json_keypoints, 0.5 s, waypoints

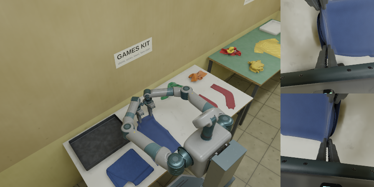R 702 -67 74, -13 0 -99, 99 0 -13, 6. L 702 63 75, -13 -1 -99, -99 0 13, 4. Base. Camera -324 732 1625, 59 -40 -70, -61 -79 -6
{"right": {"points": [717.7, -66.9, 192.5, 689.1, -67.3, 75.2, 715.3, -67.3, 71.8]}, "left": {"points": [717.3, 64.1, 193.7, 689.8, 63.3, 76.2, 714.0, 63.4, 73.1]}, "base": [0.0, 0.0, 0.000]}

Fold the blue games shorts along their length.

{"right": {"points": [662.7, -66.7, 231.9, 642.1, -67.2, 113.0, 668.3, -67.2, 111.3]}, "left": {"points": [662.8, 64.1, 233.1, 644.6, 63.5, 114.1, 664.5, 63.6, 112.7]}, "base": [0.0, -0.1, 0.000]}
